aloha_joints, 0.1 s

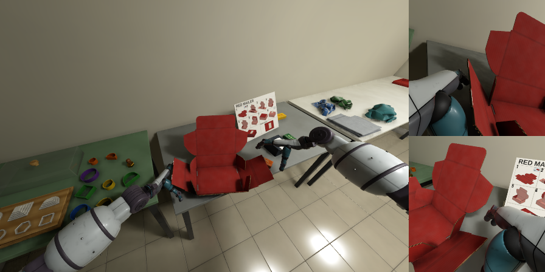R joints 41 61 -32 92 98 -62 -16, 627 -372 909, -27 34 -90, 84 54 -5, 119, tips 18 -6 153, 30 159 131, 6 161 132. L joints 13 47 -31 117 30 -27 76, 549 123 825, 14 -79 -60, -98 -21 5, 119, tips 21 45 130, 30 -160 130, 6 -161 132. Torso joints 531. Base. Head 0 42. Camera 157 0 1515, 74 0 -67, 0 -100 0
[0.219, 0.818, -0.533, 2.034, 0.528, -0.479, 1.326, 1.00, 0.021, 0.045, 0.130, 0.030, -0.160, 0.130, 0.006, -0.161, 0.132, 0.719, 1.071, -0.565, 1.610, 1.705, -1.081, -0.272, 1.00, 0.018, -0.006, 0.153, 0.030, 0.159, 0.131, 0.006, 0.161, 0.132, 0.531, 0.000, 0.000, 0.000, -0.002, 0.735]

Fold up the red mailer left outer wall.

[0.216, 0.815, -0.531, 2.035, 0.524, -0.480, 1.326, 1.00, 0.021, 0.045, 0.129, 0.030, -0.160, 0.130, 0.006, -0.161, 0.132, 0.746, 1.013, -0.561, 1.490, 1.772, -1.128, -0.255, 1.00, 0.018, -0.006, 0.153, 0.030, 0.159, 0.131, 0.006, 0.161, 0.132, 0.531, 0.000, 0.000, 0.000, -0.002, 0.735]
